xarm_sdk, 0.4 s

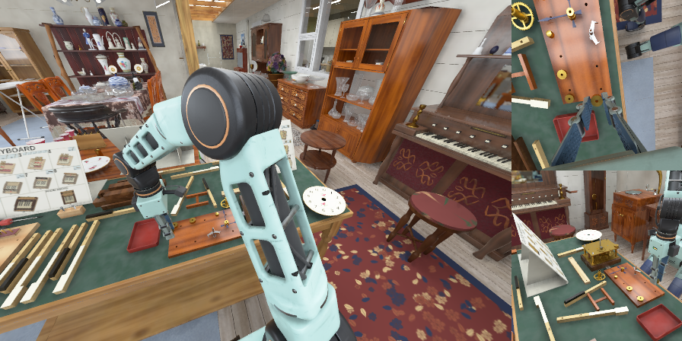R 444 247 99, 0 0 -100, -100 -3 0, 25. Base. Camera 2 103 603, 76 -30 -58, -37 -93 0
arm.set_servo_cartesian([444.4, 246.8, 98.6, 179.8, -0.1, -88.3])
arm.set_gripper_position(152)
base.move(0.0, 0.0, 0.0)

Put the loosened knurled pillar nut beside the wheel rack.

arm.set_servo_cartesian([444.8, 247.5, 57.3, 179.9, -0.1, -89.5])
arm.set_gripper_position(0)
base.move(-0.2, 0.0, 0.0)
